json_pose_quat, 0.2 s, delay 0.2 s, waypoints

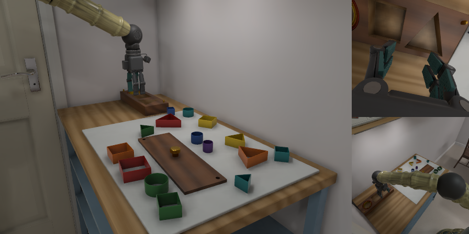R 869 -281 96, 1 0 -100, -55 -84 0, 67. Base. Camera -43 -1012 358, 82 48 -32, 50 -87 -2
{"arm": {"position": [0.869, -0.281, 0.096], "rotation": [0.000, -0.958, 0.287, -0.006], "gripper": 0.067}, "base": [0.000, 0.000, 0.000]}

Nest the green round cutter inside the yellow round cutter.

{"arm": {"position": [0.792, -0.348, 0.096], "rotation": [0.000, -0.962, 0.273, -0.001]}}
